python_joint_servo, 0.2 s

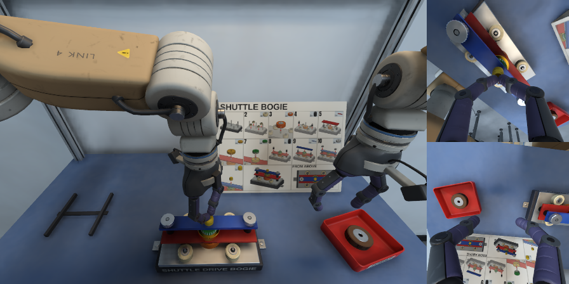R joints 143 33 -118 120 -71 37 79, 329 -245 201, 0 0 -100, -7 100 0, 60, tips 0 -39 146, 0 38 147. L joints 122 -5 -103 88 -70 33 -31, 345 7 146, -5 -7 -100, 80 -60 0, 0, tips 0 9 145, 0 -7 145. Torso joints 471. Base. Camera 111 -3 506, 81 0 -59, -1 -100 0
right.servo_j([2.496, 0.572, -2.056, 2.095, -1.239, 0.653, 1.383])
right.gripper.move(0.060)
right.move_thumb(0.000, -0.039, 0.146)
right.move_index(0.000, 0.038, 0.147)
left.servo_j([2.124, -0.088, -1.800, 1.534, -1.227, 0.569, -0.539])
left.gripper.move(0.000)
left.move_thumb(0.000, 0.009, 0.145)
left.move_index(0.000, -0.007, 0.145)
torso.move(0.471)
base.move(0.000, 0.000, 0.000)

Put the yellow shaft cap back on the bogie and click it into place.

right.servo_j([2.499, 0.573, -2.053, 2.100, -1.240, 0.654, 1.388])
left.servo_j([2.198, -0.027, -1.798, 1.582, -1.227, 0.634, -0.489])
left.gripper.move(0.055)
left.move_thumb(0.000, 0.038, 0.146)
left.move_index(0.000, -0.037, 0.147)
